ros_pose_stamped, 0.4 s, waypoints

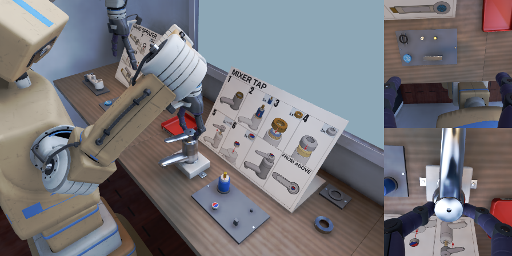R 402 -215 142, 0 0 -100, 0 100 0, 32, tips 0 -23 146, 0 25 146. L 382 147 271, 0 0 -100, 0 -100 0, 126, tips 0 75 146, 0 -74 147. Base. Camera -17 -727 677, 50 61 -62, 77 -64 0
right_pose: {position: {x: 0.4016, y: -0.2146, z: 0.1420}, orientation: {x: 0.000, y: -1.000, z: 0.001, w: 0.001}}
right_gripper: {position: 0.0315}
right_thumb: {thumb_x: 0.0000, thumb_y: -0.0231, thumb_z: 0.1457}
right_index: {index_x: 0.0000, index_y: 0.0251, index_z: 0.1458}
left_pose: {position: {x: 0.3822, y: 0.1469, z: 0.2707}, orientation: {x: -1.000, y: 0.000, z: 0.001, w: 0.001}}
left_gripper: {position: 0.1261}
left_thumb: {thumb_x: 0.0000, thumb_y: 0.0746, thumb_z: 0.1460}
left_index: {index_x: 0.0000, index_y: -0.0741, index_z: 0.1465}
base: {forward: 0.0000, left: 0.0000, turn_left: 0.000}

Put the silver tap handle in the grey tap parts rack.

right_pose: {position: {x: 0.4010, y: -0.2135, z: 0.1567}, orientation: {x: 0.000, y: -1.000, z: 0.000, w: 0.000}}
right_gripper: {position: 0.0166}
right_thumb: {thumb_x: 0.0000, thumb_y: 0.0043, thumb_z: 0.1344}
right_index: {index_x: 0.0000, index_y: -0.0110, index_z: 0.1286}
left_pose: {position: {x: 0.3817, y: 0.1472, z: 0.2710}, orientation: {x: -1.000, y: 0.000, z: 0.001, w: 0.000}}
base: {forward: 0.0002, left: 0.0002, turn_left: 0.000}
